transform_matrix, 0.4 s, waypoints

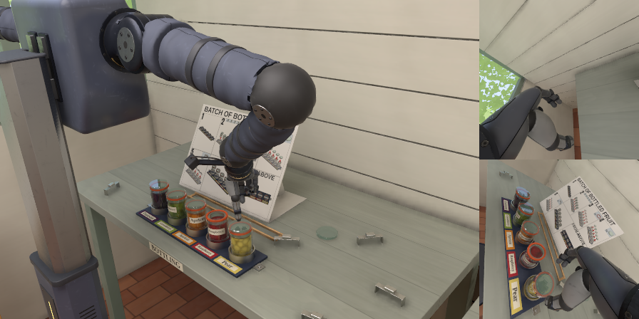R 252 -242 153, 2 -2 -100, 71 71 0, 69, tips 15 5 124, 24 88 125, 6 89 126, -10 41 66, -22 39 59. L 369 470 320, 0 0 -100, -91 -42 0, 69, tips 16 -5 125, 23 -88 125, 7 -89 126, -10 -40 66, -21 -39 60. Base. Camera -390 -964 700, 62 68 -40, 72 -69 -6
right matrix: -0.709 0.705 0.022 0.252 0.705 0.709 -0.018 -0.242 -0.029 0.003 -1.000 0.153; gripper: 0.069; thumb: 0.015 0.005 0.124; index: 0.024 0.088 0.125; middle: 0.006 0.089 0.126; ring: -0.010 0.041 0.066; little: -0.022 0.039 0.059
left matrix: 0.422 -0.907 0.002 0.369 -0.907 -0.422 -0.002 0.470 0.002 -0.001 -1.000 0.320; gripper: 0.069; thumb: 0.016 -0.005 0.125; index: 0.023 -0.088 0.125; middle: 0.007 -0.089 0.126; ring: -0.010 -0.040 0.066; little: -0.021 -0.039 0.060
base: 0.000 0.000 0.000

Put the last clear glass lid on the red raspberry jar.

right matrix: -0.709 0.705 0.018 0.251 0.705 0.709 -0.015 -0.241 -0.023 0.002 -1.000 0.153; gripper: 0.070; index: 0.024 0.089 0.125; little: -0.021 0.039 0.059
left matrix: 0.418 -0.908 0.001 0.369 -0.908 -0.418 0.000 0.470 0.000 -0.001 -1.000 0.320; ring: -0.010 -0.041 0.066; little: -0.021 -0.039 0.059
base: -0.057 0.000 0.003
